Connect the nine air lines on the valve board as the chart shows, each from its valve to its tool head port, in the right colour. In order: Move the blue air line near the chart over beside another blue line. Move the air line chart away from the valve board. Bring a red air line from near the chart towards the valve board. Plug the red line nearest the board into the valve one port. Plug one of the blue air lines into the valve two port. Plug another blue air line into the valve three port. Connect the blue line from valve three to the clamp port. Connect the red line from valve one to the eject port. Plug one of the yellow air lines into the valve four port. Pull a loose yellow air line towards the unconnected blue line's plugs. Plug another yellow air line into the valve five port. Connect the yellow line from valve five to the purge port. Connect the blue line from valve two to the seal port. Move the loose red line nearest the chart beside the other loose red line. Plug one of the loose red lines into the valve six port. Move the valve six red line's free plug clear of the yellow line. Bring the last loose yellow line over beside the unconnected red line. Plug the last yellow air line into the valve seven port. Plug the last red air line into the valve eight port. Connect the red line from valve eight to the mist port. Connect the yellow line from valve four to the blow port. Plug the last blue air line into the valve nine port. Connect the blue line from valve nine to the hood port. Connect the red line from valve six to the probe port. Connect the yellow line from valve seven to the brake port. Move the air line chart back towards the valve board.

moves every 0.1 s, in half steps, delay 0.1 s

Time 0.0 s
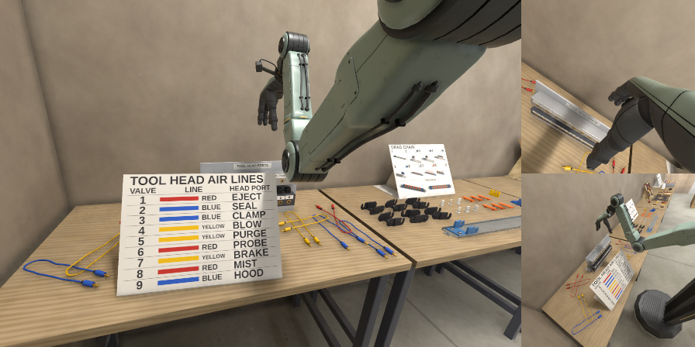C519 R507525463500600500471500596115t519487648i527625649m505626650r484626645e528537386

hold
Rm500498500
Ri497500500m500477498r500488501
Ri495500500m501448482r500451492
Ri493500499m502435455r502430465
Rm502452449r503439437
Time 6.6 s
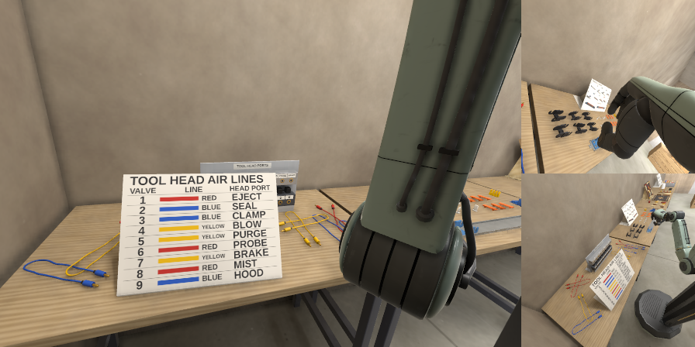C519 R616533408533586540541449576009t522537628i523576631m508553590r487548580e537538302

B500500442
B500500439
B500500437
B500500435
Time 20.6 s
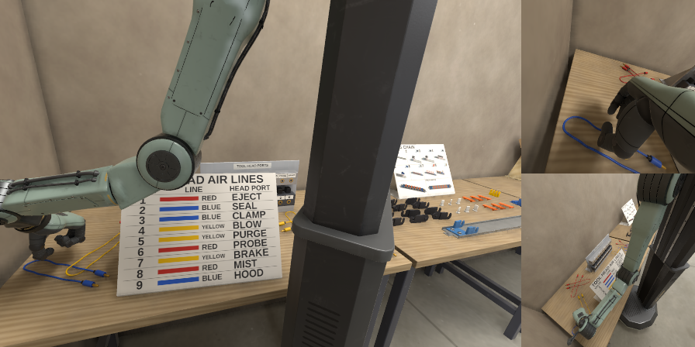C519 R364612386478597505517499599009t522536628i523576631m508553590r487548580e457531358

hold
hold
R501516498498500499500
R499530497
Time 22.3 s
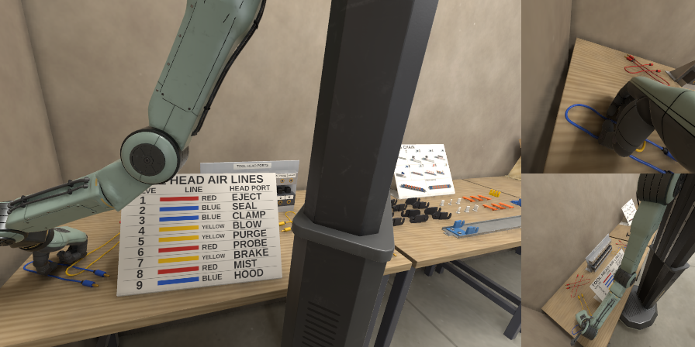C519 R364623385478597503517500599002t522540628i524571631m508552590r487548580e452529357

Rt500503500i501495500
Rt500504500i501495500
Ri500495500
Rt500504501
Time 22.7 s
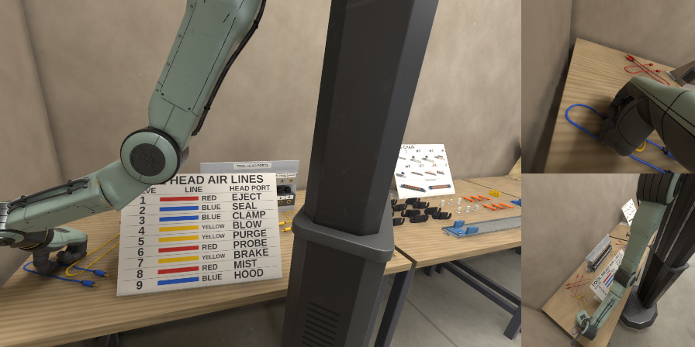C519 R364623385478597503517500599000t522544628i525564631m508552590r487548580e452529357

Rt500504501i501495499
hold
R500504500t500504500
Rt500502499i500497498m500500499
Rt500505497i500494496m500500497r500500497
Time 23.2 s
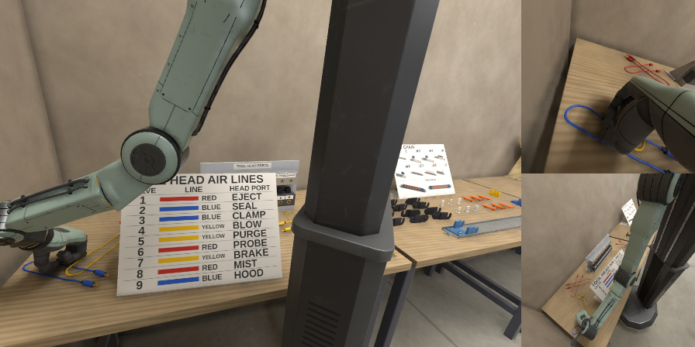C519 R364623385478597503517500599000t523546629i526563632m508552590r487548580e452529357

Rt500507496i501492495m500499496r500500496
R500500500t501508496i502492495m500500496
R500496500m500500496r500500496
R499486502m500500496
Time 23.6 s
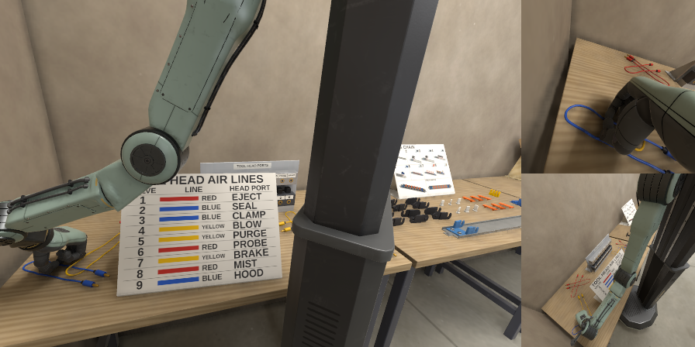C519 R364623385478597503517500599000t523546629i526562631m508552585r487548576e452529357

R499476502t500507497m500500496r500500497
R500472500t500504498i500495497m500500496r500501497
R500470500t500503498i500496497m500500496r500501497
R500468500m500501497
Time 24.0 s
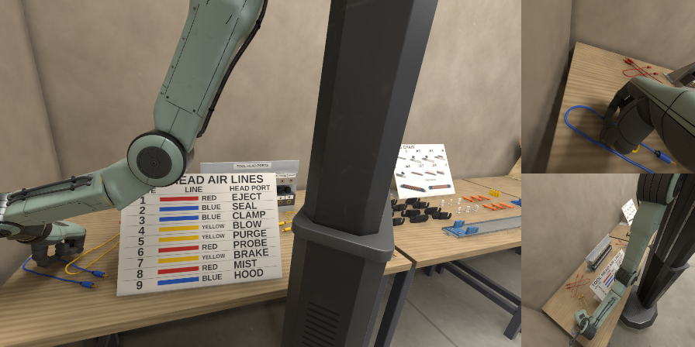C519 R364618385478597503517500599000t523546629i526562631m508552580r487549572e454530357

R500470500t500504498i501495497r500501498
R500480500
R500492500i500496497
hold
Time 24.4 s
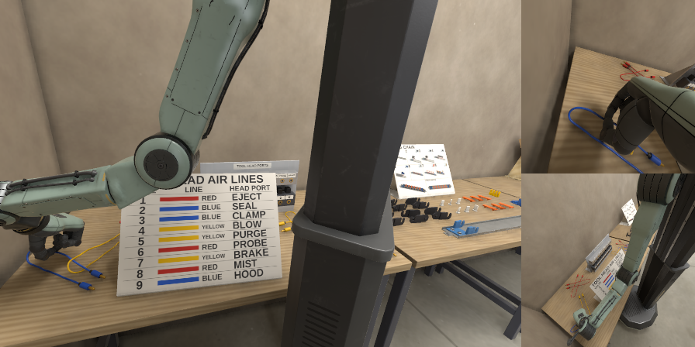C519 R364612385478597503517500599000t523546629i526562631m508553578r487550569e457531358

hold
Rr500500501
Rm500500501
R503490499
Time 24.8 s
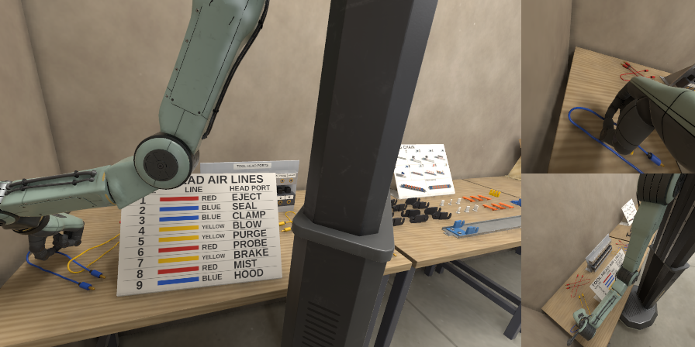C519 R364612385478597503517500599000t522546629i525562631m508553578r487550570e457531358

R512460494502504505500
R520430492505506509500
R527412491505506509500i501495497
R528402489506506510500t500505498i501494497m500500499r500501499
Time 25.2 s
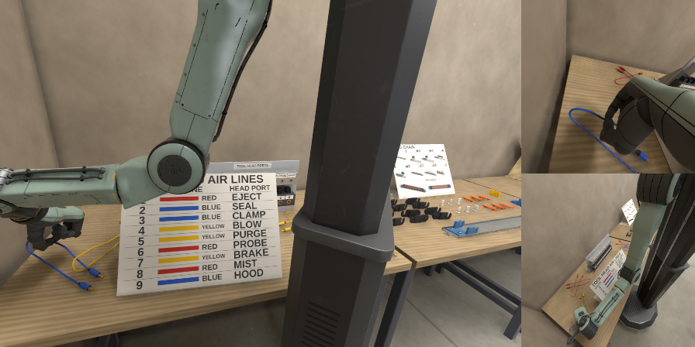C519 R366601384474596506520499598000t522546629i525563631m508553579r487550570e463533357

R528392487506506512500m500500498r499501498
R528384487506506512500t501507497i502493496
R528380489507504512500i502492495m500501498
R525378490508504515500t501508496r500500499
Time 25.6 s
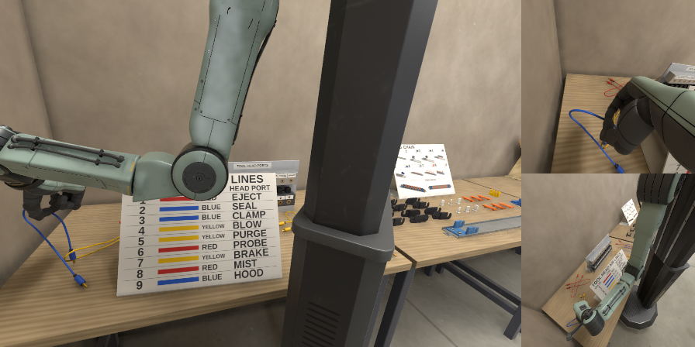C519 R372576381465593511524497597000t523546629i526562631m508553577r486551568e472536357

R522376491508504515500
R521378497510504516500
R517382502510502516500
R516388508511502514500
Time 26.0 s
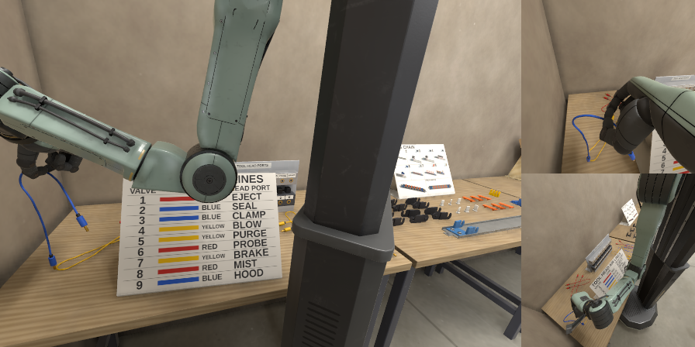C519 R377549380454587518526494596000t523546629i526562631m508554576r486551568e476536356

R516400517511504514500
R516416526512504512500
R518438536512506508500
R522458542512508503500
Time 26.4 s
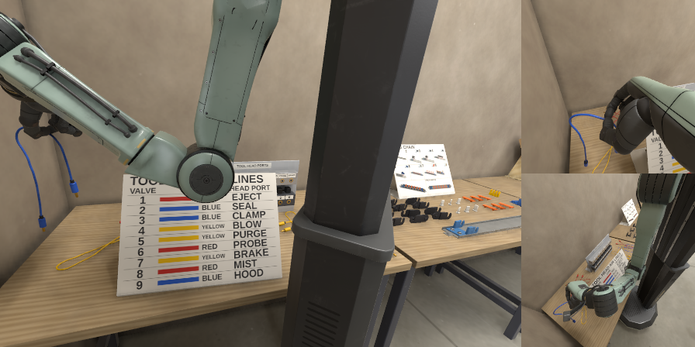C519 R380528384446580525529489595000t523546629i526562631m508554576r486551568e475536356

R527474549512510499500
R536486555511512496500
R545494558510514494500t500507496i500493495r500501500
R553500559512514490500t500508496i500492495
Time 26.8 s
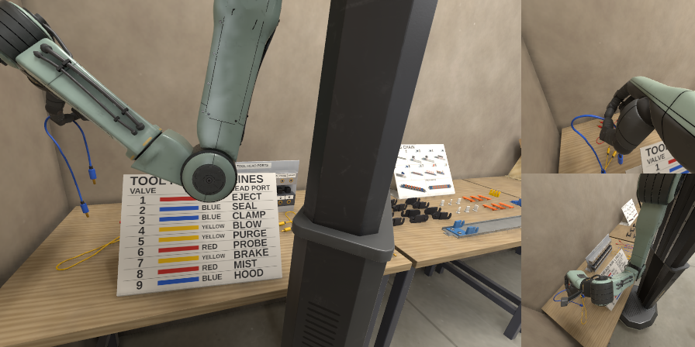C519 R387523396450579535536482592000t523546629i526562631m508554576r486551568e476537357

R564502560511514486500
R574500558511514481500
R584500556512514479500
R592500553511514477500
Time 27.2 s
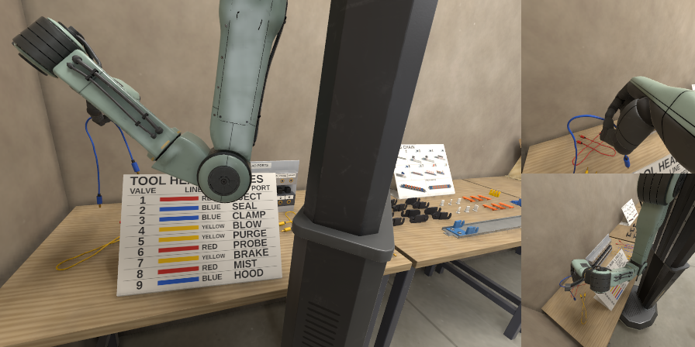C519 R403523410463581546542470586000t522546629i525562631m508554576r486552568e484538360

R601500549510516474500
R606500543510518469500
R610498540508520466500
R615498538504522464500
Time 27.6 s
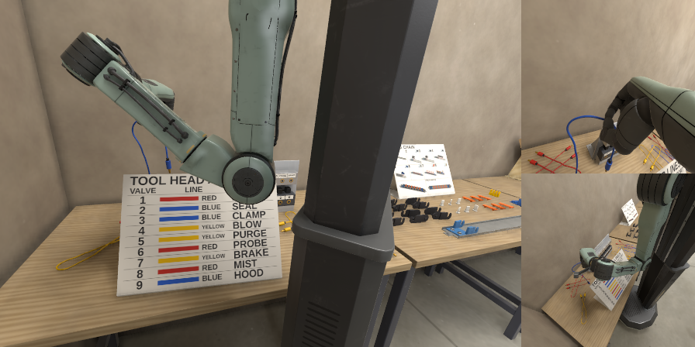C519 R427523421487583555543455578000t522546629i525562631m508554576r486552568e496538360

R618498537502526463500
R618496535498530463500
R619496533494536466500
R618496531492538467500
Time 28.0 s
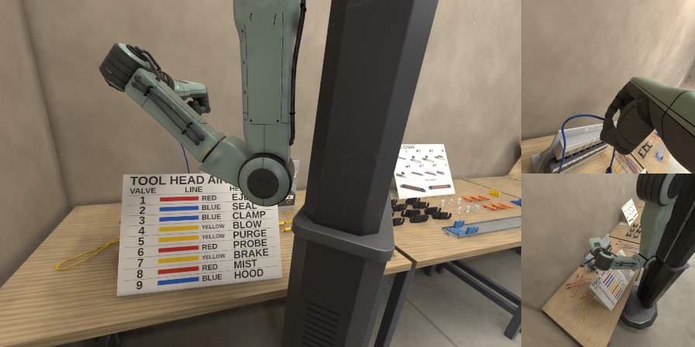C519 R455522429520582553545444570000t522546629i525562631m508554576r486552568e504537358

R614496526491538473500
R609498524491538478500
R604498519491536482500
R599498515491536487500
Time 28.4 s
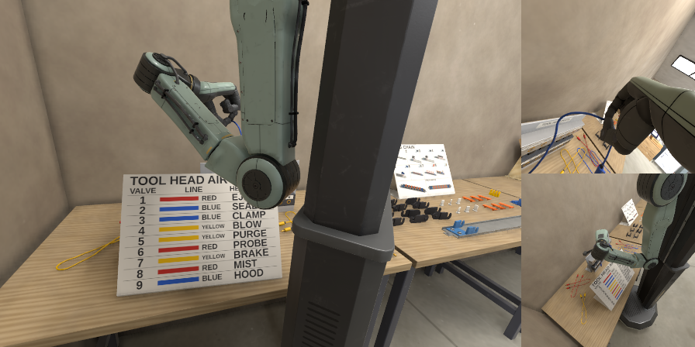C519 R481521434547580537553441561000t522546629i525562631m508554576r486552568e505537354

R596498509494534490500
R594500503495534493500
R591502500496534498500
R587504495499534502500
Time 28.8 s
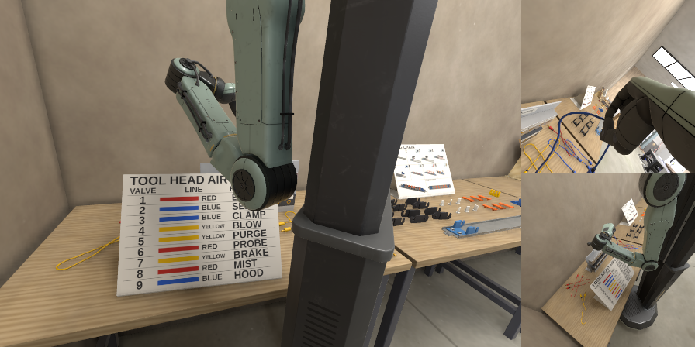C519 R503521435558579518564441549000t522546629i525562631m508554576r486552568e502537351

R581510488504532506500
R572518484506530512500
R563526480507528517500
R553536477512526521500
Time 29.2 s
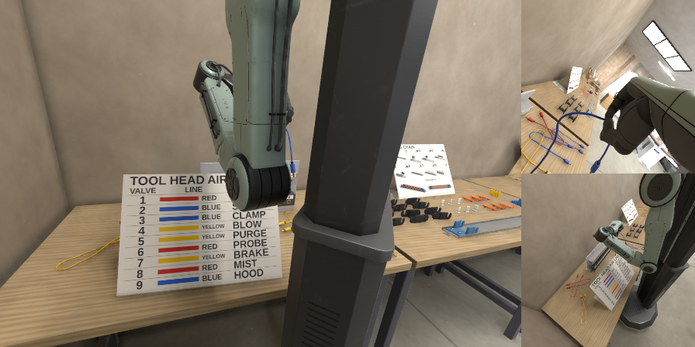C519 R521525431555584506579446531000t522546629i525562631m508554576r486552568e499537349

R546544474515524525500
R537552469516524530500
R531560464517528533500
R526566459520530532500
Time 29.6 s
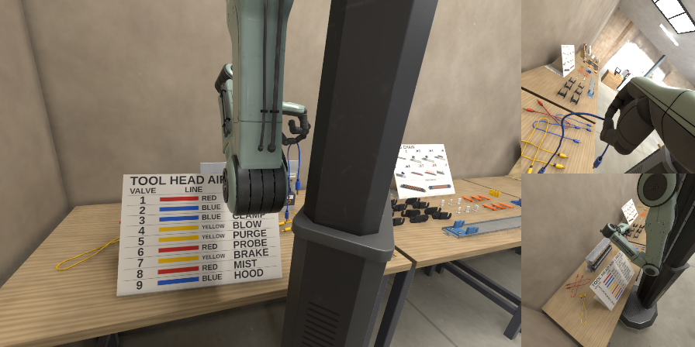C519 R530536425537593506592463509000t522546629i525562631m508554576r486552568e498536342

R521568457522530528500
R515568456519534525500
R514568458518538522500
R517566464515540519500
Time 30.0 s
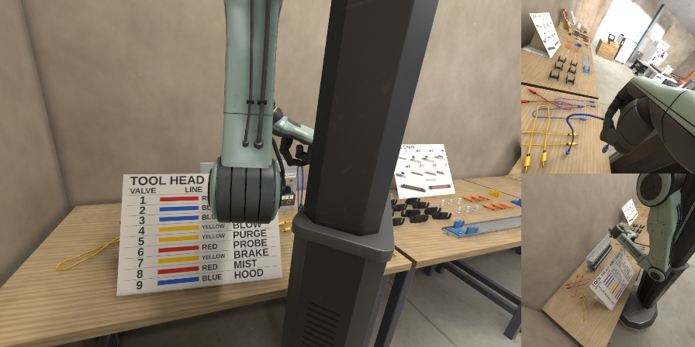C519 R533552416519597515597484481000t522546629i525562631m508554576r486552568e495534331

R522562468512540517500
R527560476508542515500
R532562480505544513500
R537564483502542510500
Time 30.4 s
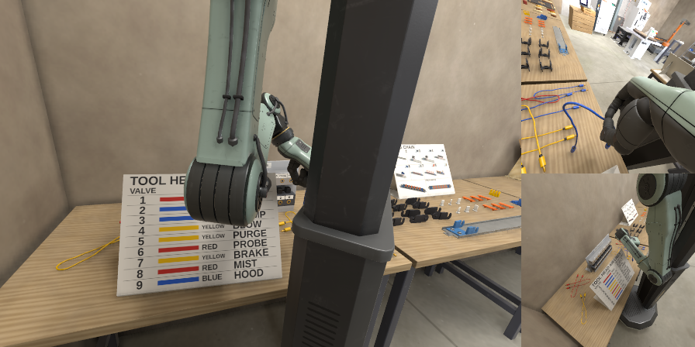C519 R539566409511598519586500450000t522546629i525562631m508554576r486552568e488533328

R542566487500540509500
R550566493497540510500
R560568500496538509500
R569570509495536506500
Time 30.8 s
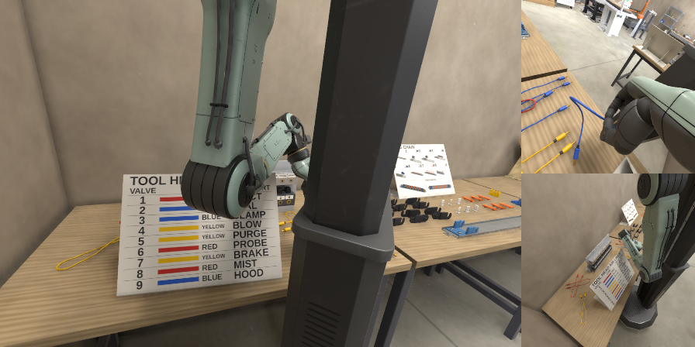C519 R549581407509598516566506425000t522546629i525562631m508554576r486552568e484535339

R571574514493532505500
R567576517493526505500
R562578519493522505500
R550578515494520504500
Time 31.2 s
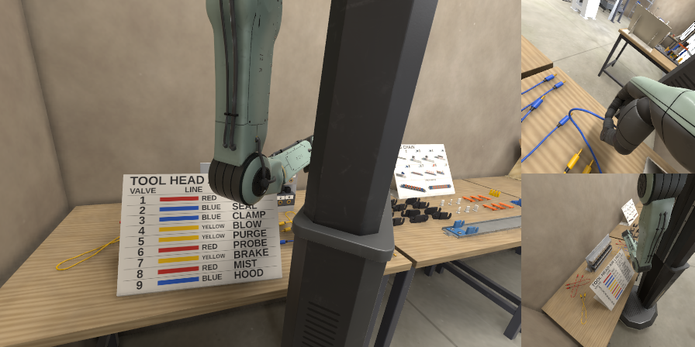C519 R564599410506599510547506412000t522546629i525562631m508554576r486552568e491538357

R540578513496518505500
R528570511496516505500
R520560510494516504500
R511546505491516505500
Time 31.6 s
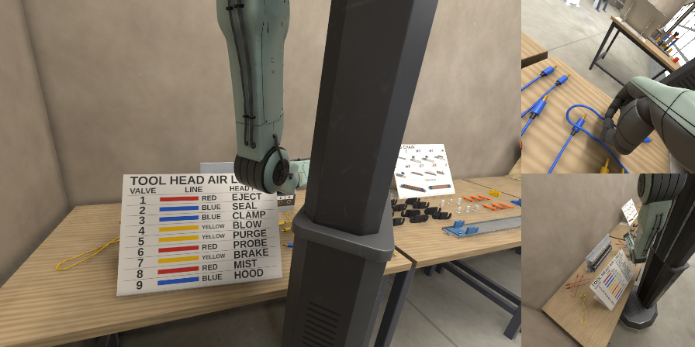C519 R572615412503600505533503406000t522546629i525562631m508554576r486552568e502537371

R505530503493514505500
R502514501496508503500
Rt501507496i501493495
R500498500500500500500t501505498i501495497
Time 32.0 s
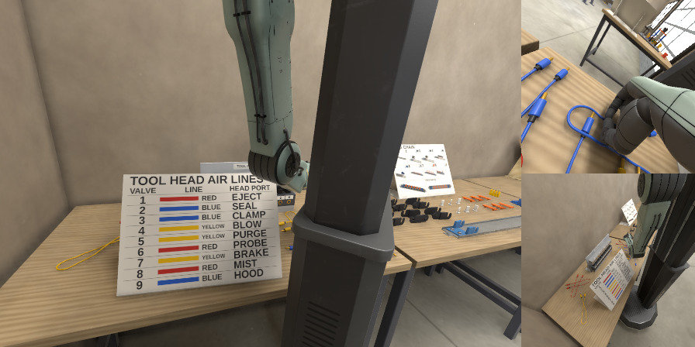C519 R573621412500600500525500403000t522546629i525562631m508554576r486552568e509535379

Rt501504498i501496497r500499501
Rm500499501
Rt501503498m500499502r500499502
Rt500500499i500501499m500498504r500498504
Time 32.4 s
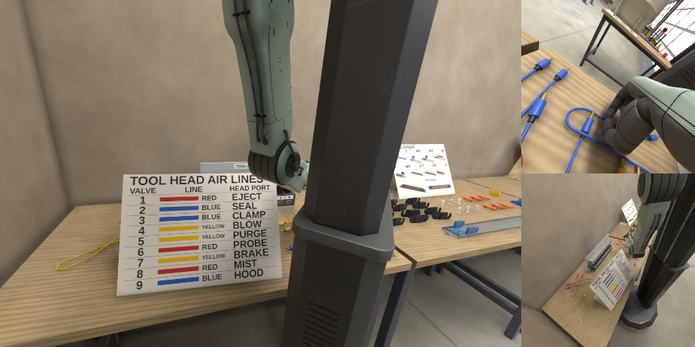C519 R573621412500600500525500403000t522546629i525562631m508554576r486551568e509535379

Rt500494499i499509499m500499509r500499506
Rt500491500i498514500m500499506r500499507
Rm500500504r500499507
Rm500500503r501499505
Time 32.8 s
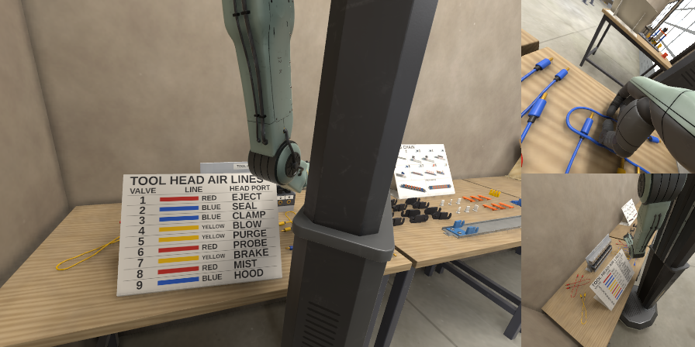C519 R573621412500600500525500403004t522539628i524573631m508552584r486550575e509535379

Rm500500505
hold
R500498500
R500492500
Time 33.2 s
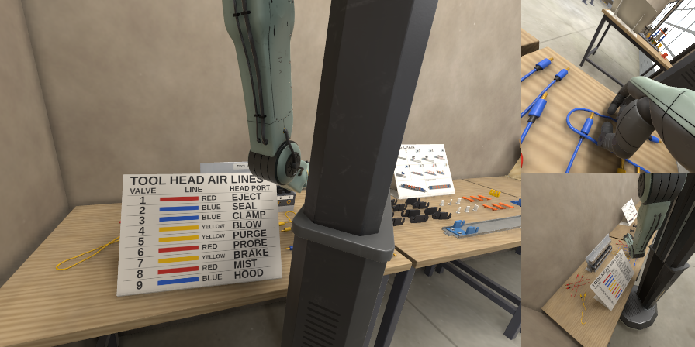C519 R573621412500600500525500403008t522537629i523577631m508552589r487549579e509535379

R500482500
R498468499
R498458499
R500454500
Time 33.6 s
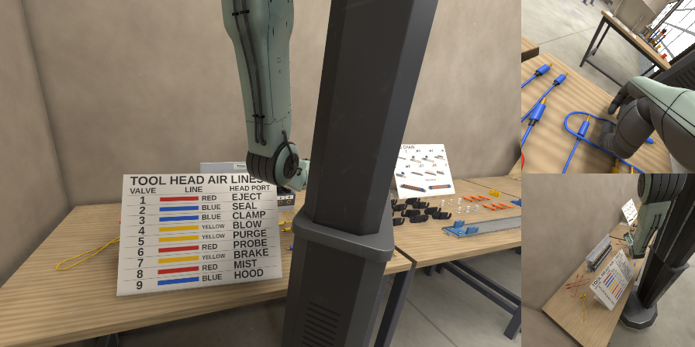C519 R573616412500600500525500403008t522537629i523577631m508552589r487549579e508536378

R500460500
R500478500
hold
R500500500
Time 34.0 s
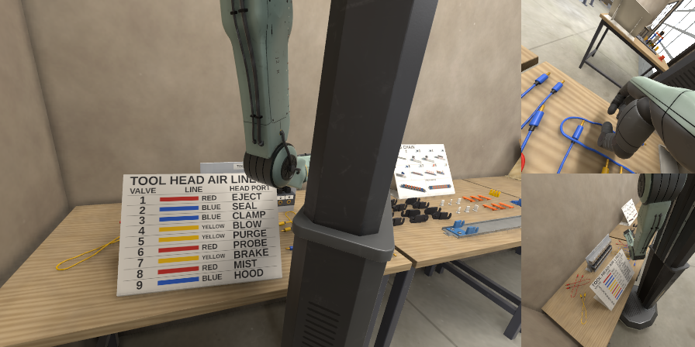C519 R573609412500600500525500403008t522537629i523577631m508552589r487549579e506536376

hold
hold
B494500500
B484500500
B475500500
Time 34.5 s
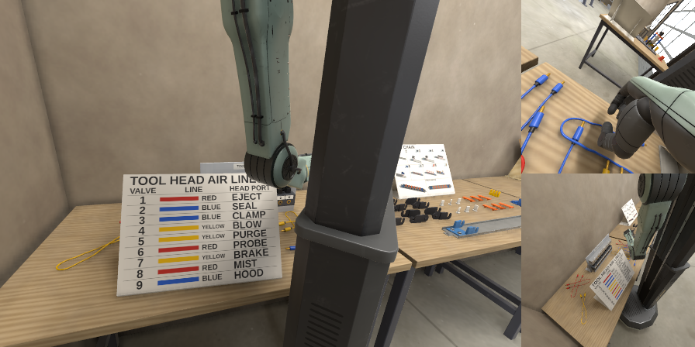C519 R574609412501600500525500403008t522537629i523577631m508552589r487549579e507536376

B467500500
B459500500
B452500500
B447500500
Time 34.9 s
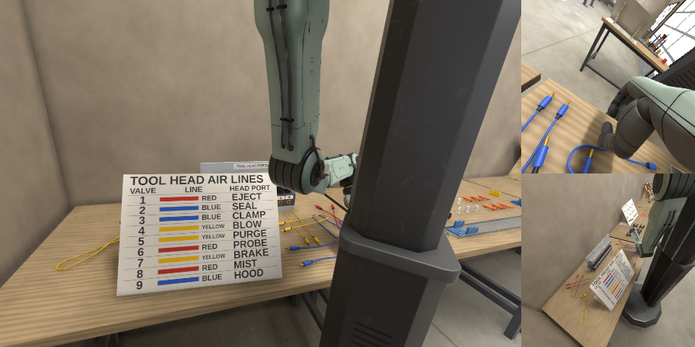C519 R589609404500600500525500403008t522537629i523577631m508552589r487549579e520536369

B444500500
B442500499
B441500499
B442500500
